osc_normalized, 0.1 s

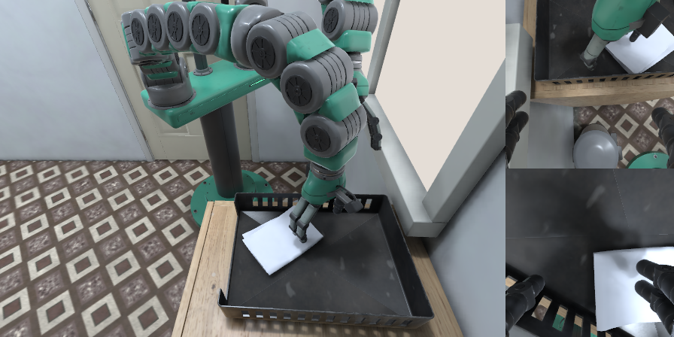R 792 -278 849, 3 -1 -100, -17 -99 1, 92, tips 0 -55 146, 12 54 147, -12 54 147. L 740 -151 963, 32 -34 -88, -80 -60 -6, 126, tips 0 72 145, 12 -71 146, -12 -71 147. Camera 963 -591 1326, -57 46 -68, 68 73 -7

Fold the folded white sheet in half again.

[0.024, 0.041, 0.000, -0.007, -0.002, -0.092, -0.47, 0.000, 0.000, 0.000, 0.000, 0.000, 0.000, 0.000, 0.000, 0.000, -0.012, 0.039, -0.001, 0.000, 0.000, 0.000, -0.99, 0.000, 0.000, 0.000, 0.000, 0.000, 0.000, 0.000, 0.000, 0.000]
